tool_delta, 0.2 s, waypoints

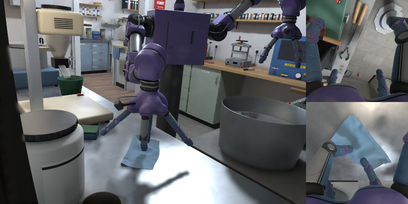R 1 363 687, 0 100 -2, 11 2 99, 35, tips 0 -28 179, 146 0 158, 0 27 179, -144 0 159. L 651 115 1170, 0 100 0, -96 0 -27, 195, tips 0 110 179, 110 0 179, 0 -110 179, -110 0 179. Camera 414, 2 31 95, 100 -7 0

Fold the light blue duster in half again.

R507515510499500498501t500501500i500500500m500500500r497500497 L500500500500500500500
